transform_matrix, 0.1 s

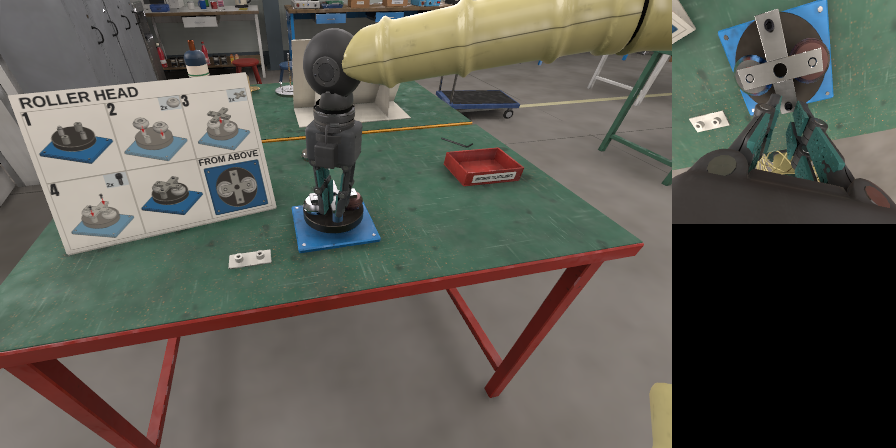R 608 -77 926, 0 0 -100, -45 -89 0, 19. Camera 135 -12 1264, 76 -11 -64, -14 -99 0
matrix: 0.894 -0.447 -0.001 0.608 -0.447 -0.894 0.001 -0.077 -0.002 0.000 -1.000 0.926; gripper: 0.019

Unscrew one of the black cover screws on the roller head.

matrix: 0.596 -0.803 -0.002 0.612 -0.803 -0.596 0.001 -0.072 -0.002 0.001 -1.000 0.926
